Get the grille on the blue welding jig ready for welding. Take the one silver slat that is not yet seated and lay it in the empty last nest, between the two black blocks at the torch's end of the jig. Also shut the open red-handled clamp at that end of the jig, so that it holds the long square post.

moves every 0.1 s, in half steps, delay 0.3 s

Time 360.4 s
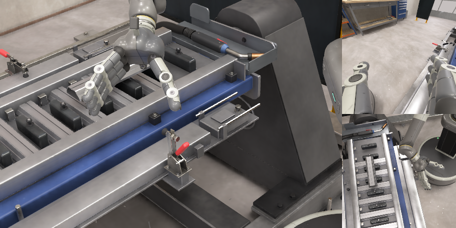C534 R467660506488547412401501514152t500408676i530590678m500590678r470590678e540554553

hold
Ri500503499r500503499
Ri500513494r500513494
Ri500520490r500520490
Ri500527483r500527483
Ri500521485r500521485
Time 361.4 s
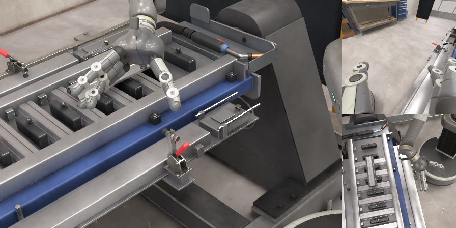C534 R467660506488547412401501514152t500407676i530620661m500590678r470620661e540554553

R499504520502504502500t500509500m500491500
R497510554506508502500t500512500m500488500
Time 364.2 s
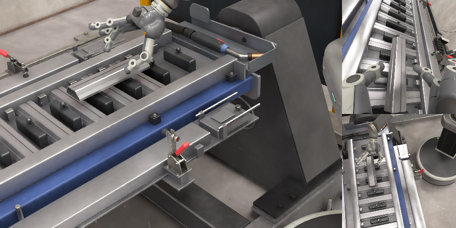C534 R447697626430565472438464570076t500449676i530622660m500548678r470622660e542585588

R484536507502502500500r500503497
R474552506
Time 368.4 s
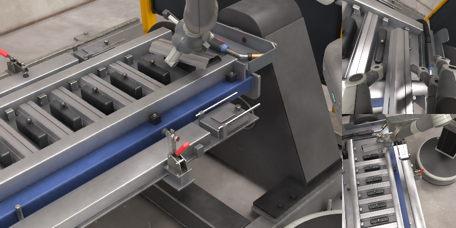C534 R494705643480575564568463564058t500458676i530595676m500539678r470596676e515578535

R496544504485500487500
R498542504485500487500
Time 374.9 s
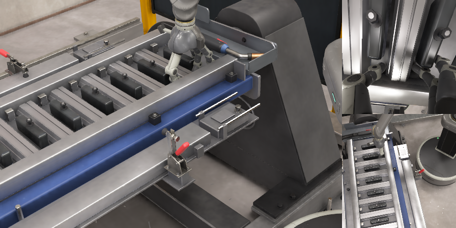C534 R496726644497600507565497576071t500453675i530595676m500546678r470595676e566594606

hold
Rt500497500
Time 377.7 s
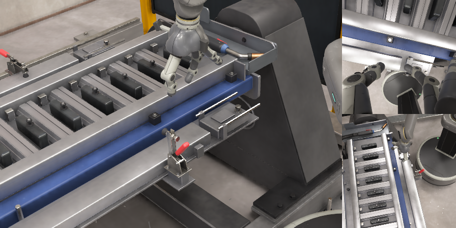C534 R494696583489599510562499578049t500450676i530624657m500523678r470624657e565552576

R496488396500498504500t500505500m500494500
R496494398500496504500t500506500m500494500
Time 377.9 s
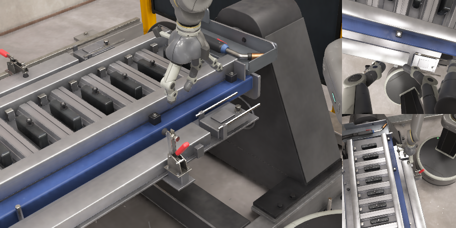C534 R493695571488599511562499578043t500453676i530624657m500519678r470624657e562549569

R496506402t500506500m500494500
R495518416500498502500t500506500m500494500
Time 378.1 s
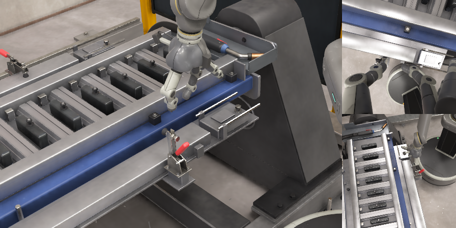C534 R493693560486598512562499579036t500456676i530624657m500515678r470624657e560545562

R495532444t500506499
R496544470t500506499
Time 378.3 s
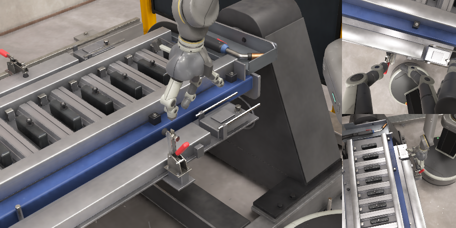C534 R493693548485598512560500580030t500459676i530624657m500512679r470624657e557543555

R495550486500500502500t500506500
R498540494t500505500
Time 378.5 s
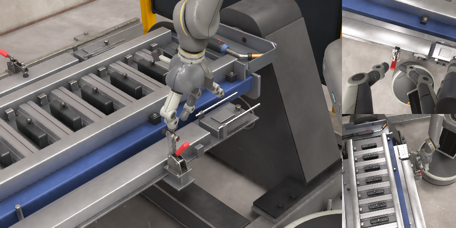C534 R492696540484598512560500580023t500462676i530624657m500508679r470624657e553543549

R500518498t500505500
R500502500t500505500
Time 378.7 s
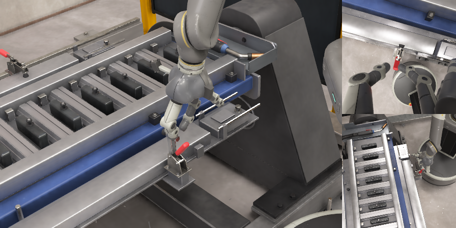C534 R492701537484598512560500580018t500465676i530624657m500507679r470624657e548546547

Rt500505500
R500500500t500505500
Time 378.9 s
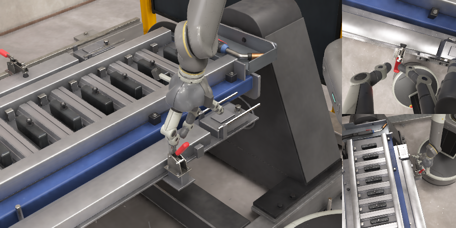C534 R491705537484598512560500580015t500469676i530624657m500507678r470624657e544548545

Rt500505500
R508508496t500505500
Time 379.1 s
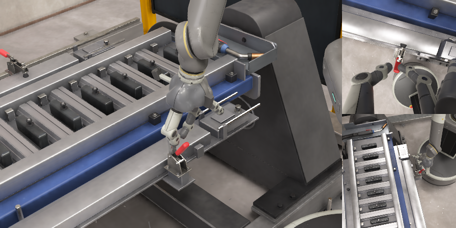C534 R491705537483598512560500580012t500471676i530624657m500507678r470624657e543549545

R521518487t500505500
R529526476t500505500
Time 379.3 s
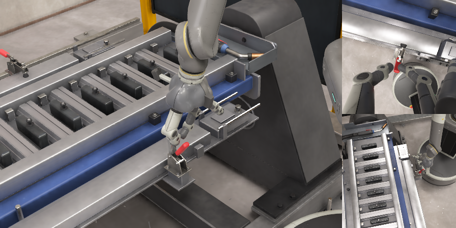C534 R491705537483598512560500580010t500474676i530624657m500507678r470624657e543549545

R532528470t500503499m500495498
R536536466t500512495i500497503m500482491r500497502
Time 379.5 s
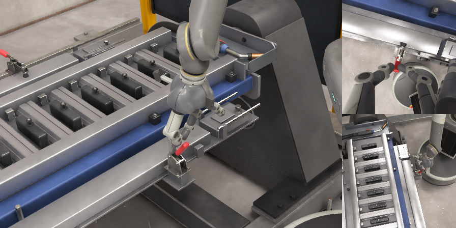C534 R493706536483598512560500580007t500477676i530624657m500507678r470624657e543549544

R526536472t500521491i500493506m500471484r500494505
R517528479t500518492i500493506m500475485r500493506
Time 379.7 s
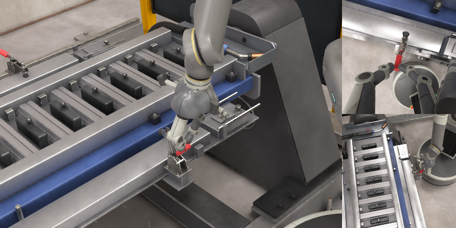C534 R495708533483598512560501580009t500476677i530624657m500507678r470624657e541549541

R511522487t500518492i500492506m500476485r500492506
R508520492t500500502i500506495m500508504r500505495
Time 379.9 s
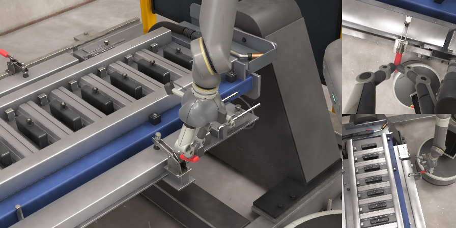C534 R499713530483598512560500580000t500481675i530623659m500500675r470622659e538551538

R504518496t500501502r500508493
R502512498t500502501m500507503
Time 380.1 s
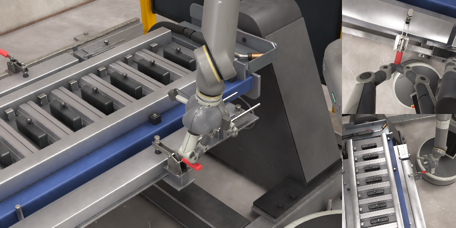C534 R501716528483598512560500580000t500482674i530618663m500499675r470618663e535553537

R502512500t500505500
Rt500506500
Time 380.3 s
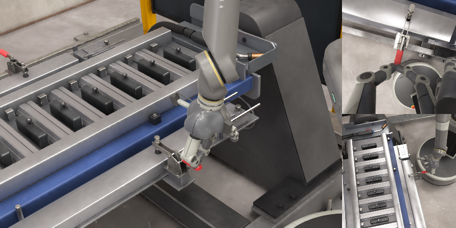C534 R501717527483598512560500580000t500481675i530620661m500500675r470619662e533555538

hold
Rt500504499m500508503
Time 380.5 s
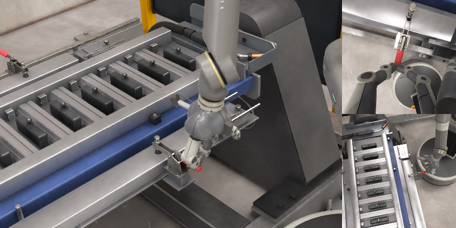C534 R501718527483598512560500580000t500481676i530624658m500501675r470624657e533555538

R506492500t500495499m500521503
R510468495t500486499m500533503
R509440489t500478500m500534501
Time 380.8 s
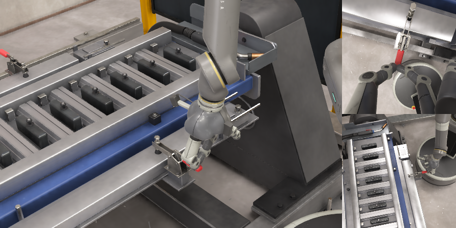C534 R501718527483598512560501580000t500483677i530624658m500502675r470625657e533556538

R513422485t500478500m500522500
R513416483m500509500
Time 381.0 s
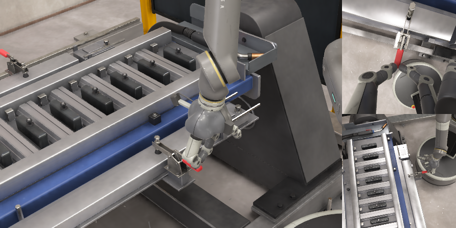C534 R502716527483598512560500580010t500482676i530624658m500515678r470625657e533555538

R513416485
R511426487
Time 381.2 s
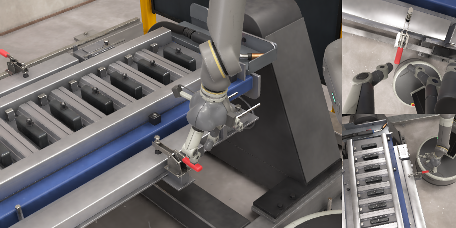C534 R503709525483598512560500580044t500469676i530624658m500536678r470625657e539549534

R509440489
R506462494
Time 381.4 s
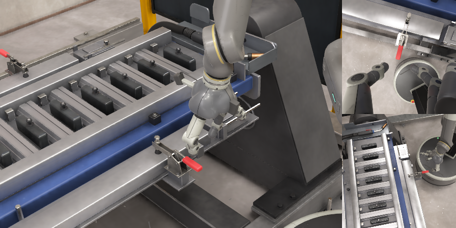C534 R505699523483598513560500580058t500459676i530624658m500541678r470625657e548542531

R502484498
hold
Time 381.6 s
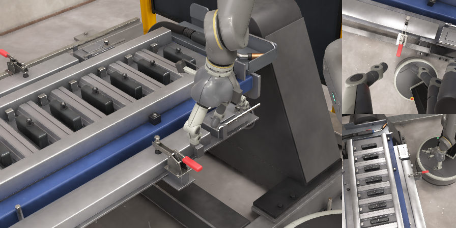C534 R506691522483598513560500580060t500458676i530624658m500541678r470625657e558537532

hold
hold
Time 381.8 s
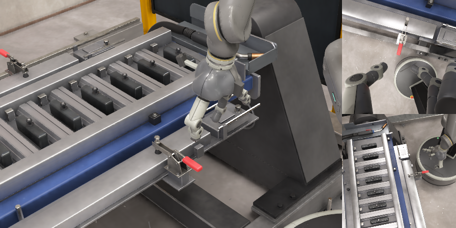C534 R507688521483598513560500580060t500457676i530624658m500541678r470625657e563534531

hold
hold
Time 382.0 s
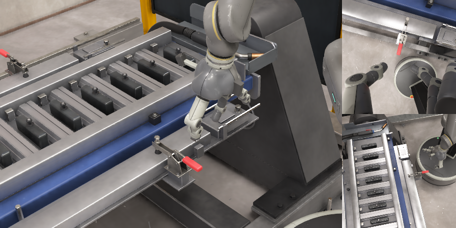C534 R506688522483598513560500580060t500457676i530624658m500541678r470625657e563534532

hold
hold
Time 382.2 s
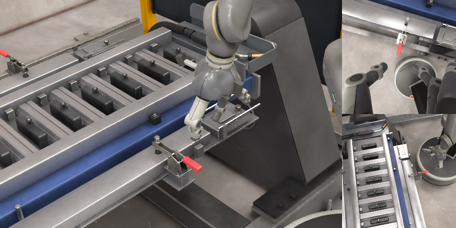C534 R507688522483598512560500580060t500457676i530624658m500541678r470625657e563534532

hold
hold
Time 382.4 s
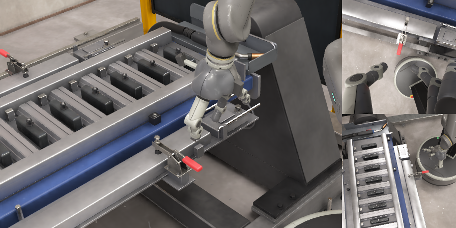C534 R507688522483598512560500580060t500457676i530624658m500541678r470625657e563534532

hold
hold
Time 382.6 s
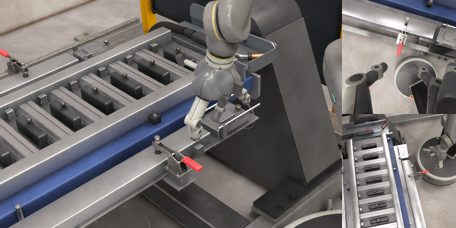C534 R507688522483598512560500580060t500457676i530624658m500541678r470625657e563534532

hold
hold
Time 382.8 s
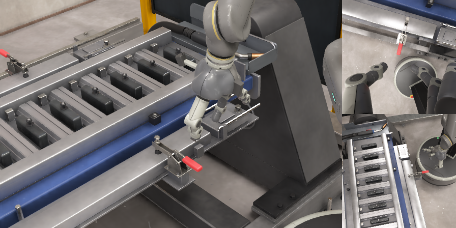C534 R507688522483598512560500580060t500457676i530624658m500541678r470625657e563534532

done
